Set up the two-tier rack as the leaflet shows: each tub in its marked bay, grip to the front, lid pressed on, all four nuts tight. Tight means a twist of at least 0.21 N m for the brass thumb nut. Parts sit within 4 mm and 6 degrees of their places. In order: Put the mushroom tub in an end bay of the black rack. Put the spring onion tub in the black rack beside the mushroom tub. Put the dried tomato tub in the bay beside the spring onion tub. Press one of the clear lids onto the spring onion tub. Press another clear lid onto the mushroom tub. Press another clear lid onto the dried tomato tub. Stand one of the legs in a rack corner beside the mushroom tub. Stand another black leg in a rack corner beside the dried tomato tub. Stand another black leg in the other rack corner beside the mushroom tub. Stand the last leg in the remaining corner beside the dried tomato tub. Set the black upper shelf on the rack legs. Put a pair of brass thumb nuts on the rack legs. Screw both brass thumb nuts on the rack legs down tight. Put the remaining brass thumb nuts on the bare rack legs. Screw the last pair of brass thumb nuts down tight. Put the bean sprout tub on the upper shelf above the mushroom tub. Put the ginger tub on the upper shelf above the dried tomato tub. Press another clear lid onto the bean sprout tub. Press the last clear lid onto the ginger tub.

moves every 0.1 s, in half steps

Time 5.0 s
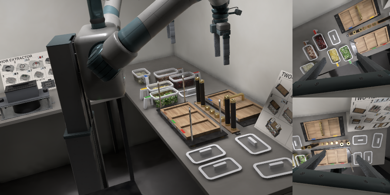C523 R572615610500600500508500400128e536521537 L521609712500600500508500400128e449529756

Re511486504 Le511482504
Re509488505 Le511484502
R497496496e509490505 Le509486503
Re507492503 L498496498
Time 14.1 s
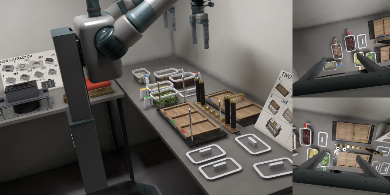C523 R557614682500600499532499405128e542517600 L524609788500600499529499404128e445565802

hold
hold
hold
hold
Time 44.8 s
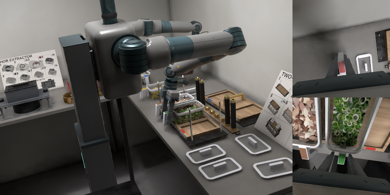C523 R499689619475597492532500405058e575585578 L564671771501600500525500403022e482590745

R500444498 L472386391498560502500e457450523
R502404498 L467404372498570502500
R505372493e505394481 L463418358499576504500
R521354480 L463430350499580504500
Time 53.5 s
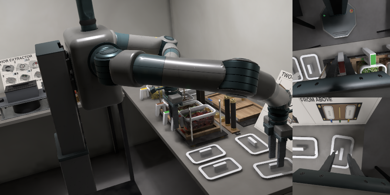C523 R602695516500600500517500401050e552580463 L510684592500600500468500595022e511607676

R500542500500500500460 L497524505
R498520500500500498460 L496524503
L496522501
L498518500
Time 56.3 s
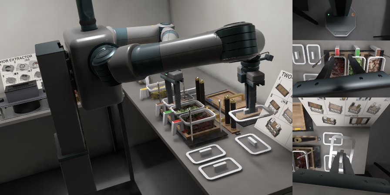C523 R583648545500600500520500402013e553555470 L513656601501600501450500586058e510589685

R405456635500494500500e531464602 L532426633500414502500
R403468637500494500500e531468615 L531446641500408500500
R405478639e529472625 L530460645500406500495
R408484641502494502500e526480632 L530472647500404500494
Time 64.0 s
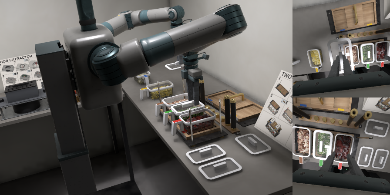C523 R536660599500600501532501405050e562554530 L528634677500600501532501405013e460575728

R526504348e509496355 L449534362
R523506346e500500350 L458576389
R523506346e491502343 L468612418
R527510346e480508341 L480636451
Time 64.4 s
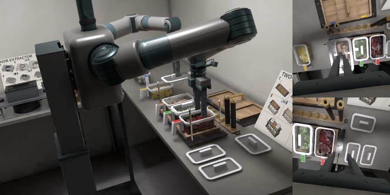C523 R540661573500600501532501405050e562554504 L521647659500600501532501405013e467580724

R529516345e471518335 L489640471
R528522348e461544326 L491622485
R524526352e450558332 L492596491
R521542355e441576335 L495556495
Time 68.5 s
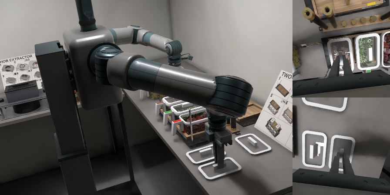C523 R548698525500600500532500405013e544588451 L520673657500600500532500405013e468596722

hold
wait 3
R498484498 L500502498
R498456498 L500510498500500500537
R498412502
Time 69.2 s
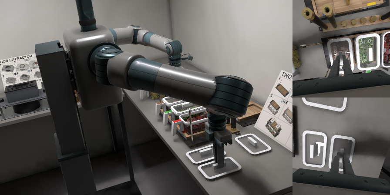C523 R549696525500600500532500405013e543587450 L521674657500600500532500405025e468596722

R496378511
R494358523e501432494
R492354540e512428514 Le504500497
R489358558e526428536
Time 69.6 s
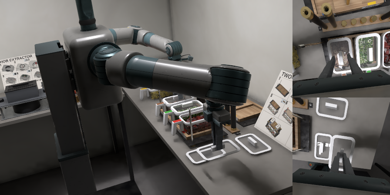C523 R548674528501600501532500405013e542577448 L520674656500600500532500405050e468596722

R486366577e540428560 L498498500
R485376596e550430585 L498476500
R486386610e556426606 L502448502498500498503
R483406620 L518416509
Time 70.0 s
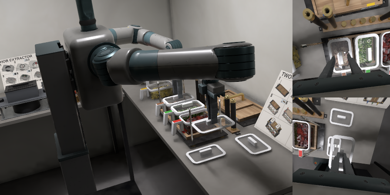C523 R546653543500600500532500405013e550565460 L521671656500600500532500405053e468595723

R483422630 L540396522500500500493
R482438639 L579406538
R483448643e543458651 L609434549500500500492e545458478
R479456645e533460655 L631462558500500500500
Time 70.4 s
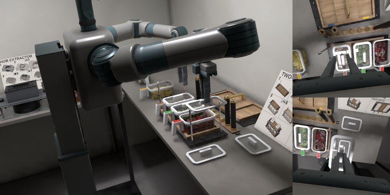C523 R544641566500600499532499405013e559556484 L532656662500600499532500405043e472587722

R477466646 L634476561
R473492644 L614484554
R474524636 L588486540
R478570611e513550628 L551490524
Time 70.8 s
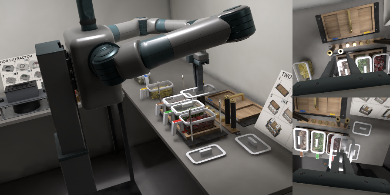C523 R540638590500600499532499405013e562553511 L552653671499600499532499405043e480584716

R483608580e512570595 L524494510502500498503
R491636542e512588559
R494642515e510594535 L501498496502500498496
R498622500
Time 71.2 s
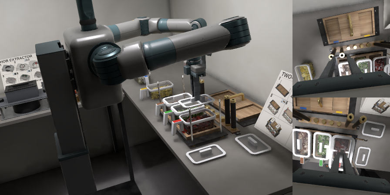C523 R538658602500600499532499405013e564565525 L556652673500600499532499405044e482584715

R499594496
R499554496
hold
hold
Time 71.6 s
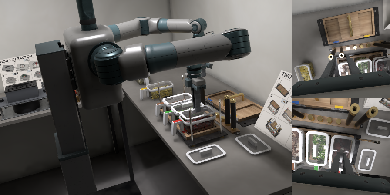C523 R539671602500600500532500405013e565574526 L556652673500600500532500405042e482584715

hold
R499500496
L498498498
hold
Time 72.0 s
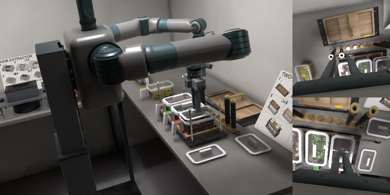C523 R539671601500600500532500405013e565574526 L556652673500600500532500405042e482584716

hold
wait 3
R499498496 L499498494
hold
hold
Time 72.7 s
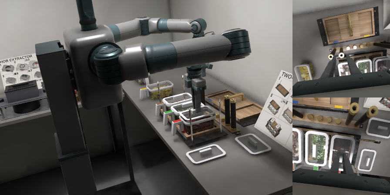C523 R539671601500600500532500405013e565574526 L556652672500600500532500405042e482584715

R497498496
hold
hold
hold
L497514496
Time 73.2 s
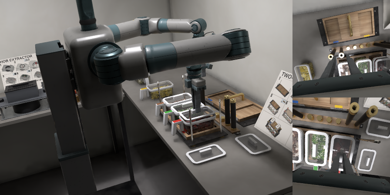C523 R538671601500600500532500405013e565574526 L556652672500600500532500405042e482584715

R498498498 L497532496
R496504499 L497558496
R496512499 L497572496
R498518498 L497568496
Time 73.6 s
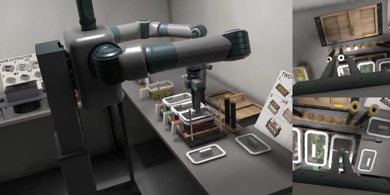C523 R538672601500600500532500405013e565575526 L555661672500600500532500405042e482588715

R500520498 L497554496
R499518496 L497532496
R497516496 L497518496502500500500
R497514496
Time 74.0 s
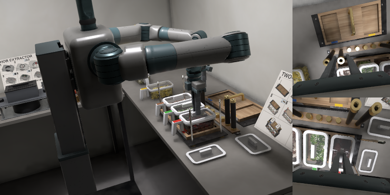C523 R538674601500600500532500405013e565576526 L555668672500600500532500405042e482592714

L498502498
hold
L500498498500498500460
L500498498500498500460
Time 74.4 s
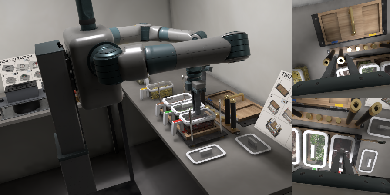C523 R538674601500600500532500405013e565576527 L555669672500600500532500405026e482593714

L500498498500500500463
hold
R497512496
R497504496
R497496494
R497488494
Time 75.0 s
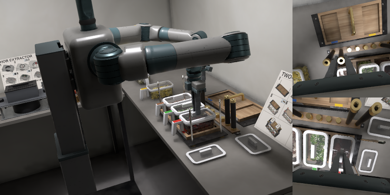C523 R538674601500600500532500405013e565576526 L555669672500600500532500405026e482593714

R497484494
R497482496 L498498498
hold
hold
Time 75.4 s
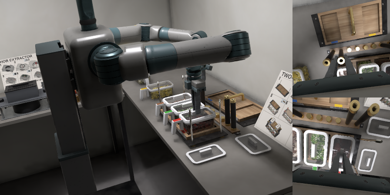C523 R538673601500600500532500405013e565575526 L555669672500600500532500405026e482593714

hold
hold
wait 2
R498504498 L498478498e510484496
R498512498500500500537 L498458498
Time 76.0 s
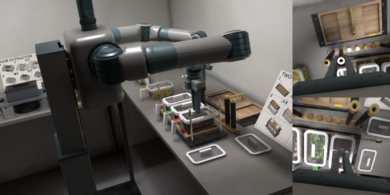C523 R538672601500600500532500405013e565575526 L555669672500600500532500405026e482592714

L500432498500500500500
L498412498
L497388496
L498368498
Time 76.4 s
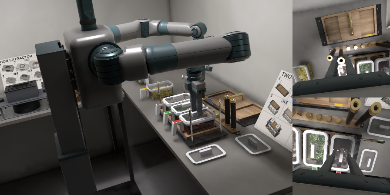C523 R538674601500600500532500405050e565576526 L555655672500600500532500405026e482585715

Re502504500 L494354499e504428499
R500496498 L486352502e500422500
R500474498e500484498 L471354507
R504448499502500498503e499462494 L452362514
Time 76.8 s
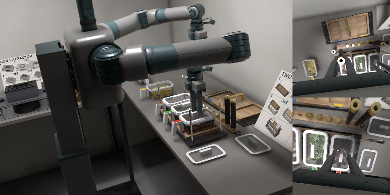C523 R538674601500600500532500405050e565576526 L553631673500600500532500405026e481573716

R523410504e498438488 L425378526
R548394510500500500493e497434482 L401406537
R588406520e497446482 L395442539
R622434527 L405480536
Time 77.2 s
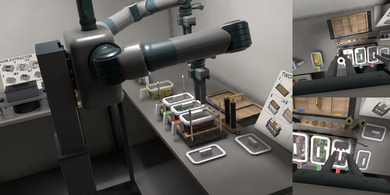C523 R546658603501600500532500405046e564565523 L539614678501600500532500405026e469564723

R643462533 L433514525
R650476534500500500496 L463536512
R627484530 L486532502
R595488523
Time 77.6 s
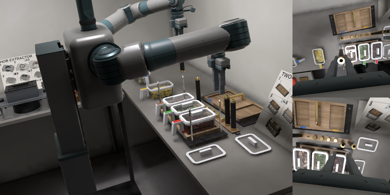C523 R570653608499600500532500405042e564565525 L531618682500600500532500405026e461567727

R553492514 L495502497
hold
hold
hold
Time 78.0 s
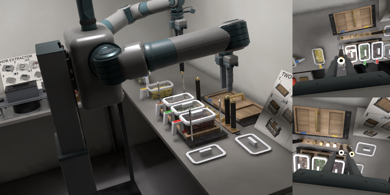C523 R577652610500600500532500405042e564566528 L530618682500600500532500405026e461567727

hold
hold
hold
hold
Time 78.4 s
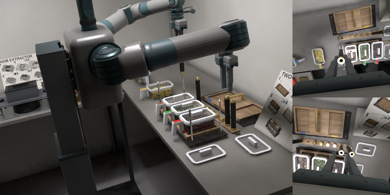C523 R577652610500600500532500405042e564566528 L530618682500600500532500405026e461567727

R497514496 L497496496500500498500
R497534496 L497498496501500496500
R497560496 L497508496
R500574498 L497516496
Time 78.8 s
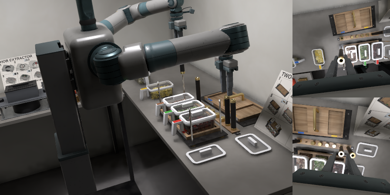C523 R576658610500600500532500405042e564569528 L530619682501600500532500405026e460568727

R500570498 L497524496
R499556496e500530510 L497528496
R497534496e499516508 L497528494
R497516496e499508508 L495526495
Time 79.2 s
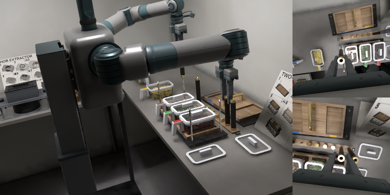C523 R577668610500600500532500405042e564575529 L530624682501600501532500405026e460570728

R497506496e501510504 L497516494
L497508496e504512499
Le508508497
R499500496500500500460
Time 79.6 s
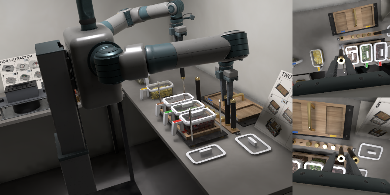C523 R576669610500600500532500405039e564576529 L530627681501600501532500405026e459572728

R500498498500500500460 L499496496498500500500
R498496498500500500475
hold
hold
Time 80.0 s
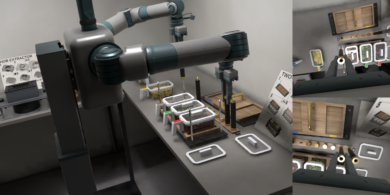C523 R576669610500600500532500405026e564576529 L530627682501600500532500405026e460572728

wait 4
R499496496
hold
hold
R497476496 L497514496
R497454496 L497536496
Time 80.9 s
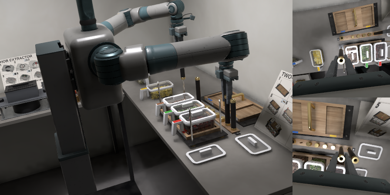C523 R576667610500600500532500405026e565576529 L530628681501600501532500405026e460572728

R497430496e498456498 L495568497
R497412496 L495588497
R495390497 L493606497e498548500
R495368497 L495610497
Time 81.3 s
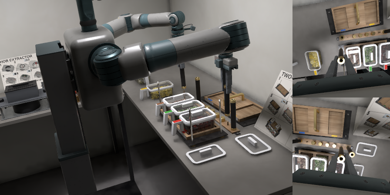C523 R576652610500600500532500405026e564567528 L530643682501600500532500405026e458579728

R495356493 L495610497
R492356487 L493602495
R481360471 L493584495
R467368449 L493564493
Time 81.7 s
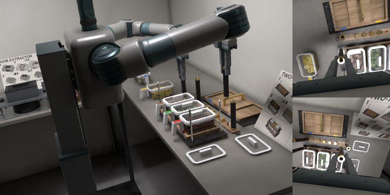C523 R575628608500600500532500405026e562554524 L530660682501600500532499405026e458587728

R453388421 L493544493
R443412402e485446407 L495530493502500500516
R443444400500500500500
R447472409 L497504496
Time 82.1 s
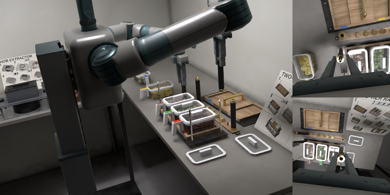C523 R566614593501600501532500405026e560543509 L529665681502600501532500405042e458590728

R464508439
R478532467
R492534487 L500500500
L500496500
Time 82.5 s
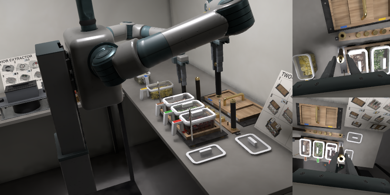C523 R562618587500600500532500405026e559545502 L530666681501600501532500405042e458590728

R497502496 L498476498
L497450496500500500500
L499414496e508456501
L506390497
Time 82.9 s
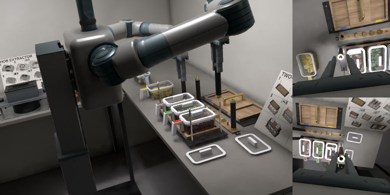C523 R562618587500600500532500405026e559545502 L530659681502600500532500405042e458587728

L531394501
L560420504
L593466509498500502500
L609504510
